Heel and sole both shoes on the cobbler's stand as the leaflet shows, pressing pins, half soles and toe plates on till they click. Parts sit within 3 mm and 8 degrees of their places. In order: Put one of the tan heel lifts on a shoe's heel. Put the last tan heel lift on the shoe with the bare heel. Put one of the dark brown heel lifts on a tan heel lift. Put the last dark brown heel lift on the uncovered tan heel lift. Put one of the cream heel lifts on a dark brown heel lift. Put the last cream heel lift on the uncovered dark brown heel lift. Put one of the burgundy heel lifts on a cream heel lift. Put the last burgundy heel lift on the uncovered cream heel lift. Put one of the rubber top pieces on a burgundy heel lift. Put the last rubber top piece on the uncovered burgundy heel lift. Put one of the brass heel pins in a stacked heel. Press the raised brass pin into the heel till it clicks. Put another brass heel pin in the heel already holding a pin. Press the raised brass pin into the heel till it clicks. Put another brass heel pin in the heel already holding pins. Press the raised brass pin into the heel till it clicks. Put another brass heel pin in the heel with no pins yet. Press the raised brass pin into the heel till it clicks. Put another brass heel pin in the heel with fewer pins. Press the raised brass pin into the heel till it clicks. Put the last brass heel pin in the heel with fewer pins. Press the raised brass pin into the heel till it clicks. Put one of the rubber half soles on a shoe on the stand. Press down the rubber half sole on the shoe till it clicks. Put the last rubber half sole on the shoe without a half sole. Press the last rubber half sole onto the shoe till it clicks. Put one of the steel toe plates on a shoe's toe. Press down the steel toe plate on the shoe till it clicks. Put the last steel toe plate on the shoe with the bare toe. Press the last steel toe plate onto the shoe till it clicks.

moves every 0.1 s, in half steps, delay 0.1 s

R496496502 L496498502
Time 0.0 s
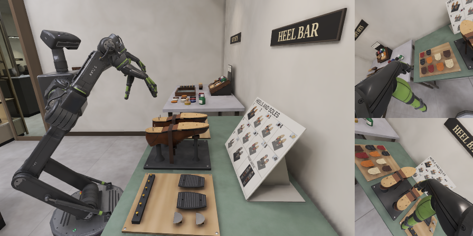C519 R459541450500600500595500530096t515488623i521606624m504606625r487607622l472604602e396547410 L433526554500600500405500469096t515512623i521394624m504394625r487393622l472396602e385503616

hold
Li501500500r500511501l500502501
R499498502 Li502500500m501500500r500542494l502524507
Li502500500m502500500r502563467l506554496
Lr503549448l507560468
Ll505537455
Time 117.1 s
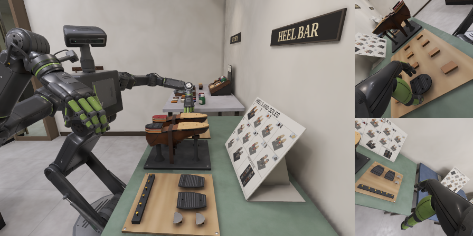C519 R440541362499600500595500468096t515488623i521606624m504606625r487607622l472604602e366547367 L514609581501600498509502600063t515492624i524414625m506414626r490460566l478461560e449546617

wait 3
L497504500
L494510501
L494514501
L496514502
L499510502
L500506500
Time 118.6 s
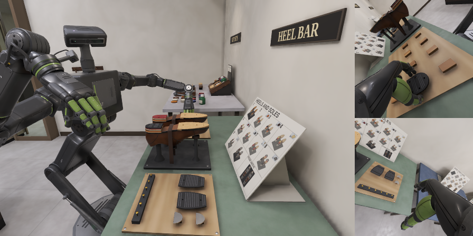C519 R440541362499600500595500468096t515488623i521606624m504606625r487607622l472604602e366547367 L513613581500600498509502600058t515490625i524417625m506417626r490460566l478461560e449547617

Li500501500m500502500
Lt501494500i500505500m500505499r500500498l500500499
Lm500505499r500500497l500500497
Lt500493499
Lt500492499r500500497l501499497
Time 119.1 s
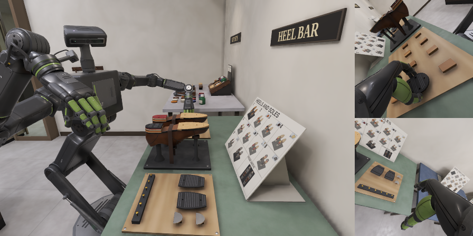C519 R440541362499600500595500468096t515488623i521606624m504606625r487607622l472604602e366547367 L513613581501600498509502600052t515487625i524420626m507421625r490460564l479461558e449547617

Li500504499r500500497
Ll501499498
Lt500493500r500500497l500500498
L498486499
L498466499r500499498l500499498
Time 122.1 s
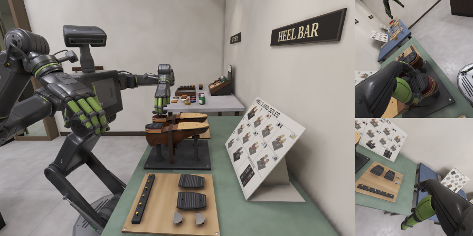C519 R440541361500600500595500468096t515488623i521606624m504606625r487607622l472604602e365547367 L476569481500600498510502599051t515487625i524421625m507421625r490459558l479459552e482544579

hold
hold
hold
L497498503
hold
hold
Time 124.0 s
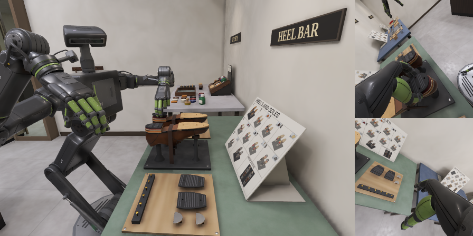C519 R440541361499600500595501468096t515488623i521606624m504606625r487607622l472604602e365547367 L476571482500600498510502599051t515487624i523420625m507421625r490458557l479459552e482544579

L499506504501502498500
L497508503
L497508503
hold
hold
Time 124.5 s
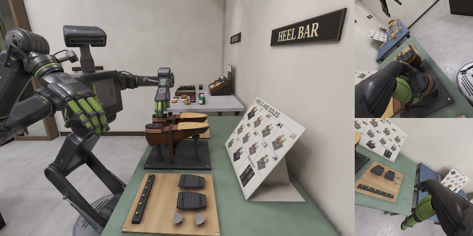C519 R440541361499600500595501468096t515488623i521606624m504606625r487607622l472604602e365547367 L476573482500600499511501599048t515485624i523421625m507422625r490458557l479459552e482545580

Li500505500m500505500
hold
Lm500505499
Lt500494500
hold
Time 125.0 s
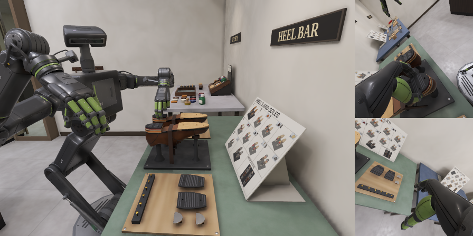C519 R440541361499600500595501468096t515488623i521606624m504606625r487607622l472604602e365547367 L476573482500600498511501599046t516485624i523423625m507423625r490458557l479459552e482545580

Lt500493499
Rr500498500
Ri501500500m501500500r500475500l501490505
Ri502500500m502500500r501445484l504460505
Ri502500500r502442458l507438483
Rr502464448l506450456
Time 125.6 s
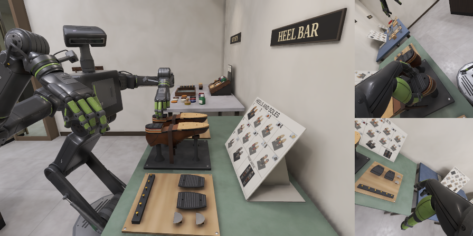C519 R440541361499600500595501468096t515488623i522605624m505606625r488576620l473588609e365547367 L476573482500600498511501599050t515486624i524421626m507422625r490458557l479459552e482545580

Rr501489464l503478457
Rl500499478
Rr501500496l500500494
R499494504t500506501i500491501m500493500l500501496 Lt500494500i500504500m500504500
R501482506t500512501i500485501m500488500e504486498 Lt500498500i500501500m500501500
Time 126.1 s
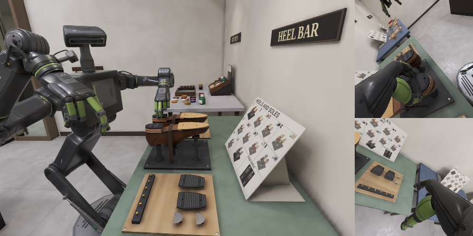C519 R440541361499600500595501468096t515488623i523605624m506606625r490540567l478538563e366547367 L476573482500600499511501599050t515487624i524421626m507421625r490458557l479459552e482545580

R505474512t500513501i501487500m500488500e505478497 Lt500501500i500499500m500499500
R514480530497496500500t500513500i501489500m500488500e515480497 Lt500504500i500496500m500496500
R527490551494492501500t500513500i500488500m500488500e524488496 L499492504t500506500i500494500m500494500
R542496574492490501500t500513500i500488500m500488500e539486496 L500476503t500506500i500493500m500493500r500501504l500501503
R551498592490488502500t500512500i500488500m501488500e559484497 L501460506r500502506l500502505
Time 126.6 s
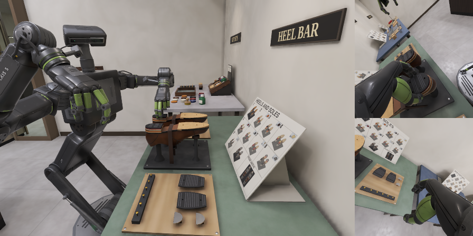C519 R444537367499600498596500471064t515507624i524585625m506588625r491540566l478539560e369543366 L476572482500600499511501599058t515490624i524417626m507417626r490458557l479459552e481545580

R556496599489488501500t500510500i500488500m501488500e568480499 L499450517497498500500r500501505
R557500597489488501500t500509500i500488500m500488500e574472505 L500454534494494501500r500500503l500500503
R556506596490486502500t500509500i500489500m500488500 L503470559491492498500r500500502l500500502
R552518593490486502500t500510500i500495500m500489500 L505486582488488498500r500500502
R549540585490488502500t500509500i500496500m500494500 L505498598487486500500r500500502l500500501
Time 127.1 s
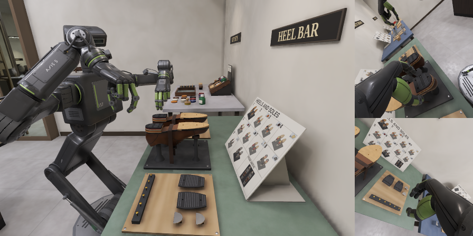C519 R459538392498599488598500482028t515523624i524565626m506568626r491540566l478539560e388538367 L476562489501600495507505600066t515494624i524412626m507413626r490459564l478461558e478541587

R542558574492492501500t500504500m500497500 L505500603487486500500
R532578555494494501500t500500499m500499500e515506504 L505502606486486498500
R519592534497494500500t500506498i499496499m500496499r500500498l500500499e485510496 L507502604484484500500
R507596514t500502500i499500500m500500499r499500500e478532495 L505502603486484501500
R502596504i500501500m500501500 L506502602487484500500
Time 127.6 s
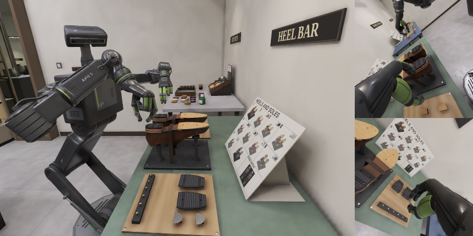C519 R470556409497598480599501490014t515531624i524560625m507561625r491540566l478539560e399541370 L478562516503598481494519598066t515494624i524412626m507413626r490459566l478461559e451540616

R498592499l501500500 L506502602487484500500
R498586499 L506498602487486500500e377458533
R498586499e476542501 L504498592488488498500e399476518
R498586499 L504500576490488499500
R498588499 L503502552494492501500
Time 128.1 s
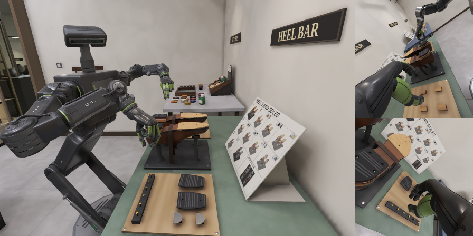C519 R470584410497598481600501490014t515532624i524561625m507561625r490540566l479539559e392555370 L480562545508595469479532592066t515494624i524412626m507413626r490459566l478461559e414529628

R497586500 L501500530497496500500
R498580499 L501500511
R498570499 L500498503
R498552499
R497532500
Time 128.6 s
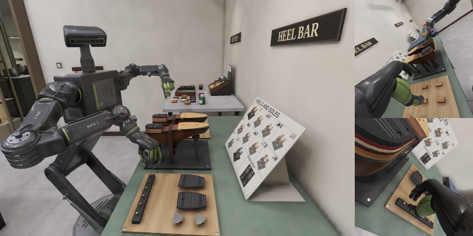C519 R470604410497598481600501490014t515532624i524561625m507561625r490540566l479539559e388561371 L481563551509594467477535591066t515494624i524412626m507413626r490459566l478461559e410529628

R499514502
hold
hold
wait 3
R498498496 L501500496
hold
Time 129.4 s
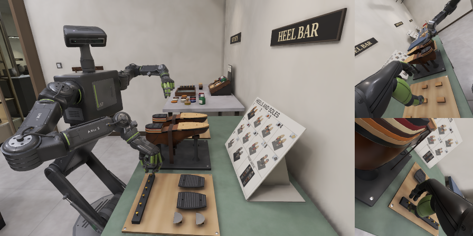C519 R469608410497598481600501490014t515532624i524561625m507561625r490540566l479539559e387563372 L481563551509594467477534591066t515494624i524412626m507413626r490459566l478461559e411529628

hold
R500498500 L498498499
hold
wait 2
R498504499
R497510497498500499500
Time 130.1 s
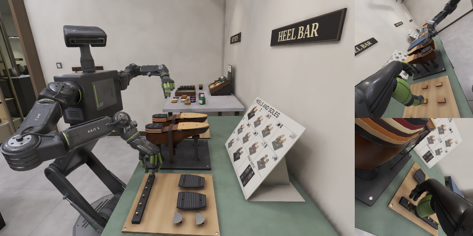C519 R469608410497598481600501490014t515532624i524561625m507561625r490540566l479539559e387563372 L481563550509594467477534591066t515494624i524412626m507413626r490459566l478461559e411529628

R497514497
R498514499
R500512500
R501508498
hold
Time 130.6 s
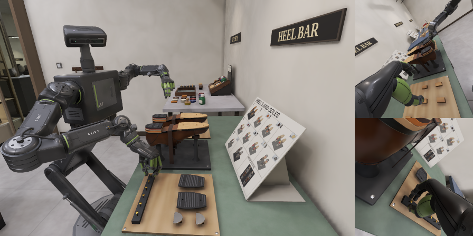C519 R469612409498598480600500490014t515532624i524561625m507561625r490540566l479539559e387564372 L481563550509594467477534591066t515494624i524412626m507413626r490459566l478461559e411529628

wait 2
Rt500505500i500495500m500495500
hold
Rt500505500i500495500m500495500
Rt500504500i500495500m500495500
Rt500504500i500495500m500495500
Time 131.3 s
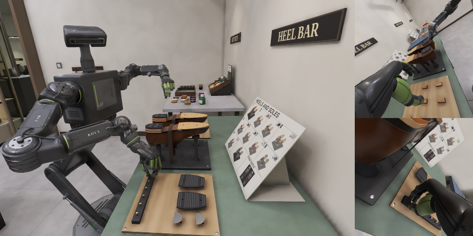C519 R469612409498598480600500490004t515537624i524556626m507556625r490540566l479539559e386564372 L481563550509594467477534591066t515494624i524412626m507413626r490459566l478461559e411529628

Rt500501500i500497500m500499500
Rt500502499i499500499m500500499r500500499
Rr500501498l500500499
hold
Rr500500498l500500499
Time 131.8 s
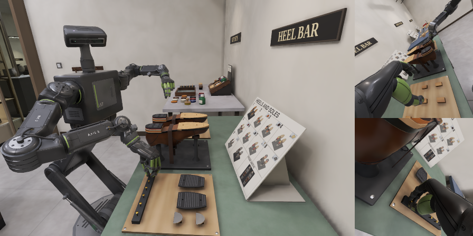C519 R469612409498598480600500490002t515538624i523555625m507555625r490540566l479539559e386564372 L481563550509594467477534591066t515494624i524412626m507413626r490459566l478461559e411529628

hold
hold
R498486499
R498470499
R499452502e506476492
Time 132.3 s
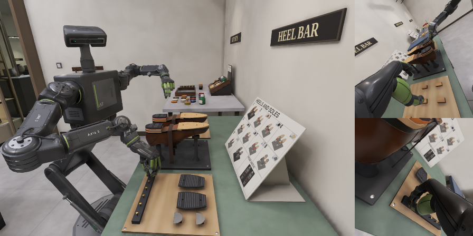C519 R469610409498598480600500490002t515538624i523555625m507555625r490540564l479539558e387563372 L481563550509594467477534591066t515494624i524412626m507413626r490459566l478461559e411529628

R500438503
R499420510
R502404517
R505396525
R507396529
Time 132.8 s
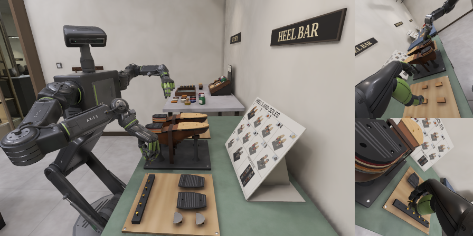C519 R469592411498598480600500490002t515538624i523555625m507555625r490540564l479539558e391557371 L481563550509594467477534591066t515494624i524412626m507413626r490459566l478461559e411529628

R507398532
R508404538
R511422553499500502500e576458524
R513444568e577442530
R518470585e576432537
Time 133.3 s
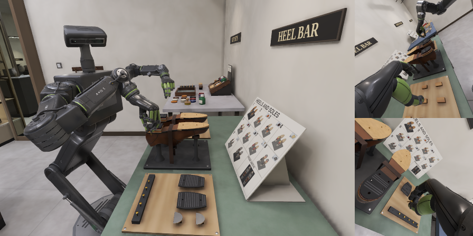C519 R472565424498598480600500491002t515538624i523555625m507555625r490540564l479539558e413544377 L481563550509594467476534591066t515494624i524412626m507413626r490459566l478461559e411529628

R518490593e574434546 Le500500500
R518500591498500499500e569442552
R516502578e554444548
R509504555e535454537
R504508532e520478522 L497496497
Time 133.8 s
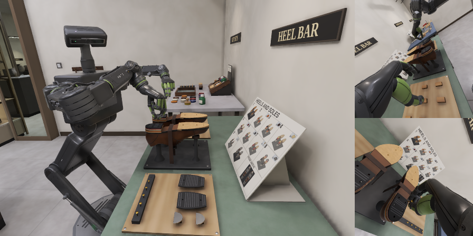C519 R477563446498598478600500490002t515538624i523555625m507555625r490540564l479539558e427531387 L481563551509594467476534591066t515494624i524412626m507413626r490459566l478461559e411529628

R500512513
R499514502
hold
R498502499
hold
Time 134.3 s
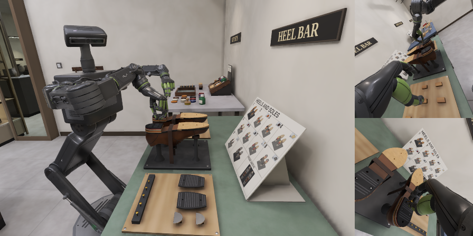C519 R477566450498598478600500490002t515538624i523555625m507555625r490540564l479539558e430529390 L481563550509594467477534591066t515494624i524412626m507413626r490459566l478461559e411529628

hold
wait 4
R498500496
R498502496
R497504497
R497506497
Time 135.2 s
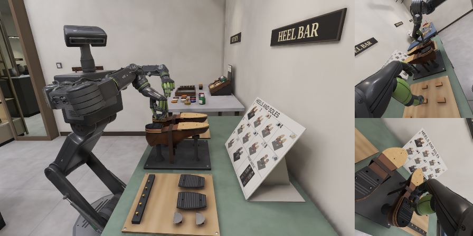C519 R478567450498598479600500490002t515538624i523555625m507555625r490540564l479539558e430530390 L481563551509594467476534591066t515494624i524412626m507413626r490459566l478461559e411529628

R498506499
R498504499
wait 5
R497498497
hold
hold
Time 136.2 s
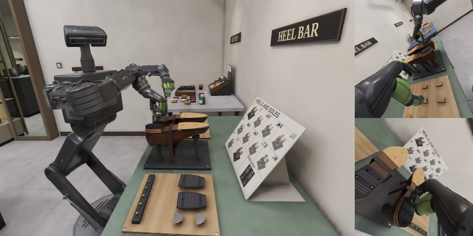C519 R477568450498598479600500490002t515538624i523555625m507555625r490540564l479539558e430530390 L481563551509594467476534591066t515494624i524412626m507413626r490459566l478461559e411529628

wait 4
R498502499
R497504500
R497504500
R498504499
hold
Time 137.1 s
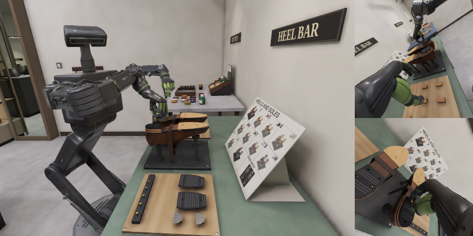C519 R477569450498598479600500490002t515538624i523555625m507555625r490540564l479539558e430531390 L481563551509594467476534591066t515494624i524412626m507413626r490459566l478461559e411529628

hold
hold
Rt500501500
Rt500499500i500499500
Rt500498500i500502500m500502500
Rt500496500i500505500m500505500
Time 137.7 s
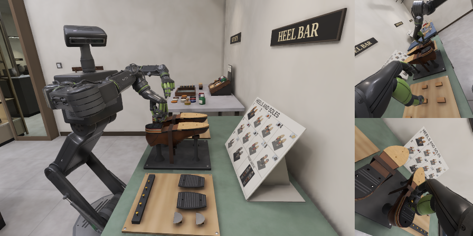C519 R477569450498598479600500490002t515538624i523555625m507555625r490540564l479539558e430531390 L481563551509594467476534591066t515494624i524412626m507413626r490459566l478461559e411529628

hold
Rr500500501l500500501
hold
Rm500501500r500500502
Rt500499500
Rl501500501
R497496497
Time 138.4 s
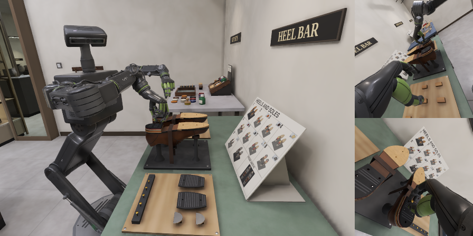C519 R477570450498598479600500490012t515533624i523560625m507560625r490540566l478539559e430531390 L481563551509594467476534591066t515494624i524412626m507413626r490459566l478461559e411529628

hold
R498492499
R498488499
R497484497
R495480496
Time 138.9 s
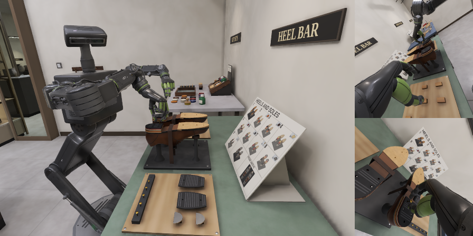C519 R477567450498598478600500490012t515533624i523560625m507560625r490540566l479539560e430530390 L481563551509594467476534591066t515494624i524412626m507413626r490459566l478461559e411529628

R491482492502500501500
R486490488504500501500
R486496488
hold
R497498497
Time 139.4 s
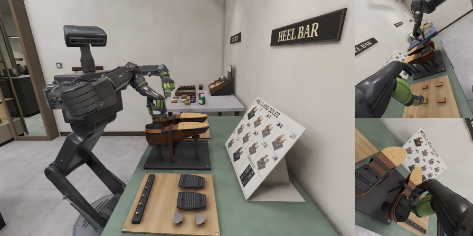C519 R475565448498598480600501490012t515533624i523560625m507560625r490540566l479539560e427530387 L481563551509594467476534591066t515494624i524412626m507413626r490459566l478461559e411529628

hold
hold
R497502500
R494506501
R496510499
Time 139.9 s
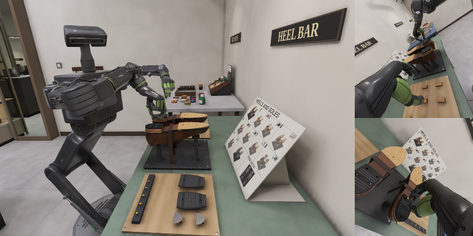C519 R475566448497598480600501490012t515533624i523560625m507560625r490540566l479539560e427530387 L481563551509594467476534591066t515494624i524412626m507413626r490459566l478461559e411529628

R498512499
R500514497
R500516497i501503501
R498516496
R497518497i501504501
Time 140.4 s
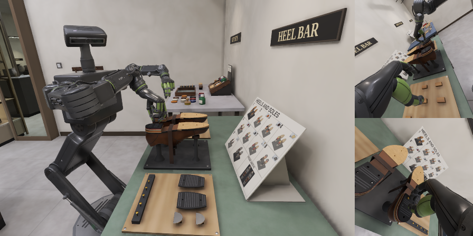C519 R475568448498598481600500490011t515533624i523559625m507560625r490540566l479539560e427532387 L481563551509594467477534591066t515494624i524412626m507413626r490459566l478461559e411529628

R497522497
R495524496i501504502
R495524496i501504502
R497522497i501504502
Ri501505502
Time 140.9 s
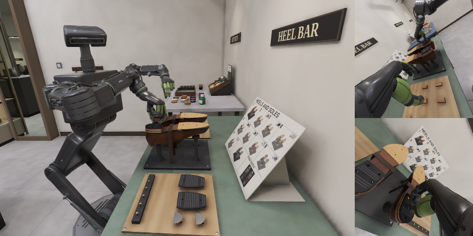C519 R475571448499598481600499490011t515533624i523558625m507560625r490540566l479539560e427533387 L481563551509594467477534591066t515494624i524412626m507413626r490459566l478461559e411529628

hold
Ri502507502
hold
R495516496t500499500i502509502m500501500
R495502496
R495488493i502509502
R497480482
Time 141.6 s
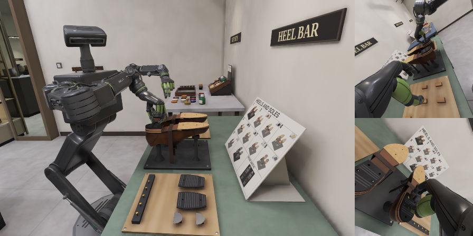C519 R474570448498598481600500491015t515532624i524563626m507561625r490540566l479539560e427533387 L481563551509594467477534591066t515494624i524412626m507413626r490459566l478461559e411529628

R497478463i500499500
R490482437i499495499e446492458
R487490416
R484500403i499497499
R484512403
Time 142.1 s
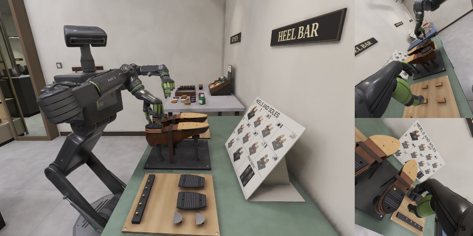C519 R473567430498598480600501490014t515532624i524562626m507561625r490540566l479539560e411533376 L481563551509594467477534591066t515494624i524412626m507413626r490459566l478461559e411529628

R485534412
R487554422
R490572434
R492582441
R492586447
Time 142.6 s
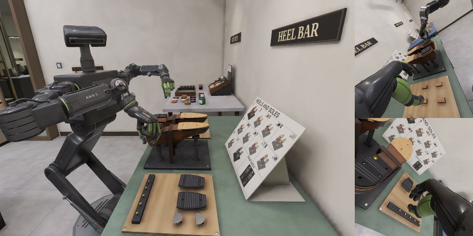C519 R470582410497598480600501491014t515532624i524562625m507561625r490540566l479539560e391541368 L481563551509594467477534591066t515494624i524412626m507413626r490459566l478461559e411529628

R493588450e454518493
R493582458e463516495
R495572465
R497556479
R498540490
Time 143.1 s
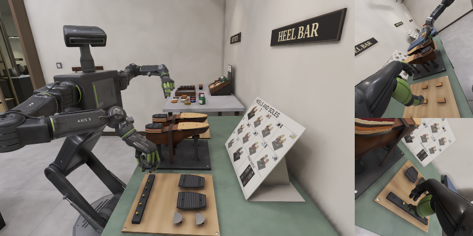C519 R468603400497598480600501491014t515532624i524562625m507561625r490540566l479539560e383546367 L481563550509594467477534591066t515494624i524412626m507413626r490459566l478461559e411529628

R500526497
R500518500
R500508500
hold
hold
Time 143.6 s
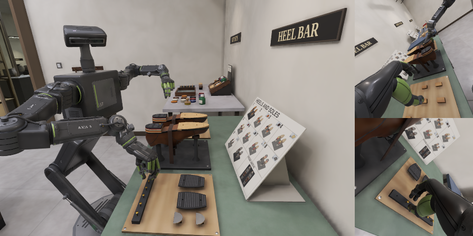C519 R468608399498598480600501490014t515532624i524562625m507561625r490540566l479539560e383548367 L481563550509594467477534591066t515494624i524412626m507413626r490459566l478461559e411529628

hold
hold
hold
R500500500
hold
hold
R500498500
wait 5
R499506502501500498500
R497512503
R497514500
R499514502
R500512500
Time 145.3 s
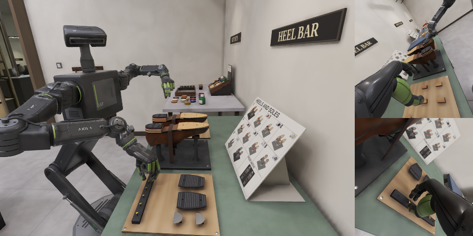C519 R468610400498598481600500490014t515532624i524562625m507561625r490540566l479539560e383549368 L481563550509594467477534591066t515494624i524412626m507413626r490459566l478461559e411529628

R500508500
hold
hold
hold
Rt500505500i500495500m500495500
hold
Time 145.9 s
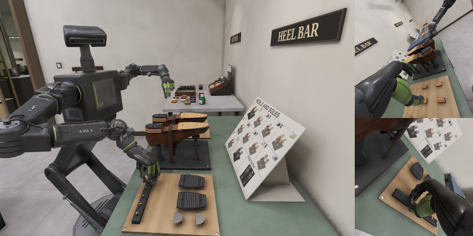C519 R468612400498598481600500490014t515532624i524561625m507561625r490540566l479539560e383550368 L481563550509594467477534591066t515494624i524412626m507413626r490459566l478461559e411529628

Rt500505500i500495500m500495500
Rt500505500i500495500m500495500
Rt500504500i500495500m500495500
Rt500501500i500497500m500499500
Rt500502499i499499499r500500499l500500499
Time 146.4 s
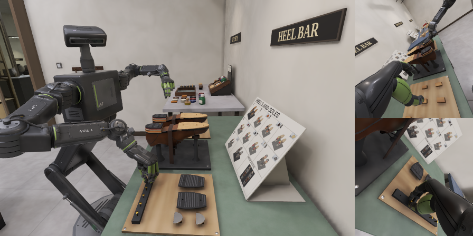C519 R468612400498598481600500490001t515538625i524554626m507554626r490540566l479539560e383550368 L481563550509594467477534591066t515494624i524412626m507413626r490459566l478461559e411529628

Ri499500499r500500498
Rt501503499l500500498
hold
hold
R498486499
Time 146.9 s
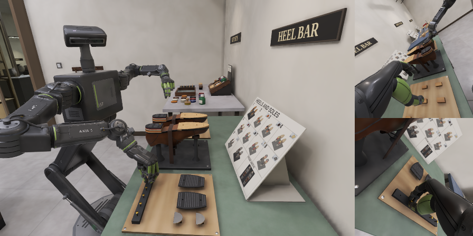C519 R468612400498598481600500490002t515538624i524555625m507555626r490540564l479539558e383550368 L481563550509594467477534591066t515494624i524412626m507413626r490459566l478461559e411529628

R500472500
R500458500
R499446504
R501428514
R505414528499500502500e524472499
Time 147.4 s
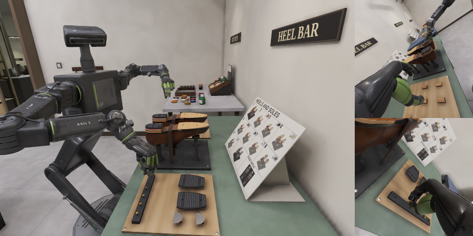C519 R468599401498598481600500490002t515538624i524555625m507555626r490540564l479539558e383546367 L481563550509594467477534591066t515494624i524412626m507413626r490459566l478461559e411529628

R508408540e543466505
R510408547
R511408546499500502500
R511410546
R512418554499500502500
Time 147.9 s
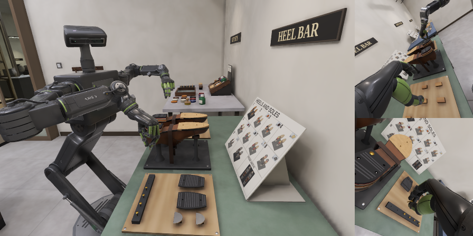C519 R471577412498598480600500490001t515538624i524555625m507555626r490540564l479539558e393539368 L481563551509594467477534591066t515494624i524412626m507413626r490459566l478461559e411529628

R513428566t500501499m499499499r500501499
R514450580499500502500
R518470588497500503500e591466550
R519488583t500502500
R514498571499500502500
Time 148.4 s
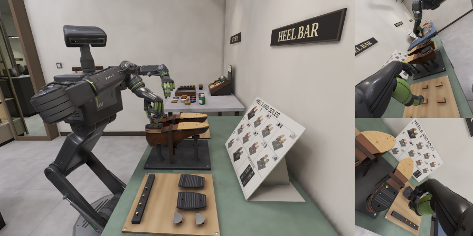C519 R475563433496597478600502491001t515538624i524555625m506554625r490541563l479539557e414531377 L481563551509594467476534591066t515494624i524412626m507413626r490459566l478461559e411529628

R507506548
R504510527
R499514510
R499514502
R498508499
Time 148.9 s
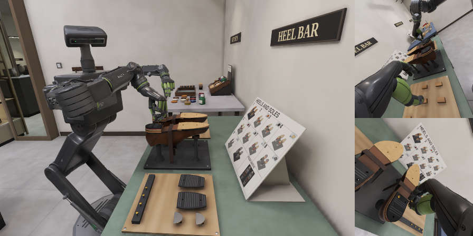C519 R477566442495597478600503490001t515538624i524555625m506554625r490541563l479539557e425530385 L481563551509594467477534591066t515494624i524412626m507413626r490459566l478461559e411529628

hold
R498500499
hold
hold
hold
R497498497
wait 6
R497498497505500497500
